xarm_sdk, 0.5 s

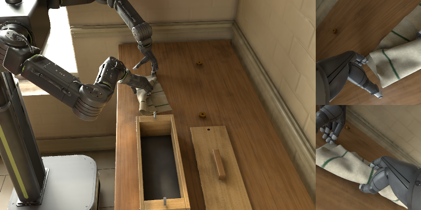R 499 -20 21, 17 13 -98, 99 -3 16, 37, tips 13 14 104, 18 65 105, 3 62 105, -11 59 102, -23 61 92. L 513 131 34, -47 -3 -88, -87 -15 47, 81, tips 13 11 103, 18 -86 105, 4 -88 106, -10 -90 102, -23 -87 86. Base. Camera 474 -1210 893, 6 78 -62, 100 -8 0
right.set_servo_cartesian([498.7, -19.5, 21.4, 170.5, -7.9, 89.3])
right.set_gripper_position(389)
right.move_thumb(13.2, 14.1, 104.2)
right.move_index(17.8, 64.8, 105.2)
right.move_middle(3.2, 62.3, 104.7)
right.move_ring(-10.7, 59.4, 102.3)
right.move_little(-23.2, 60.8, 91.7)
left.set_servo_cartesian([513.4, 131.0, 34.5, 152.1, 2.5, -81.6])
left.set_gripper_position(850)
left.move_thumb(12.8, 10.6, 103.2)
left.move_index(17.8, -85.6, 105.4)
left.move_middle(4.0, -88.0, 105.5)
left.move_ring(-10.3, -90.3, 102.0)
left.move_little(-23.0, -86.6, 86.4)
base.move(0.0, 0.0, 0.0)

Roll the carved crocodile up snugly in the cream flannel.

right.set_servo_cartesian([498.9, -19.3, 21.4, 170.5, -7.9, 89.3])
right.set_gripper_position(232)
right.move_thumb(13.2, 24.2, 103.2)
right.move_index(17.8, 59.0, 104.3)
right.move_middle(3.2, 62.2, 104.7)
right.move_ring(-10.5, 58.1, 102.2)
right.move_little(-23.1, 59.8, 91.7)
left.set_servo_cartesian([527.7, 127.7, 33.7, 152.1, 2.4, -81.7])
left.move_thumb(12.9, 10.6, 103.5)
left.move_index(18.0, -88.4, 104.4)
left.move_middle(4.3, -92.5, 105.4)
left.move_ring(-10.3, -90.4, 102.0)
left.move_little(-23.3, -88.0, 86.1)
base.move(0.0, -0.1, 0.0)
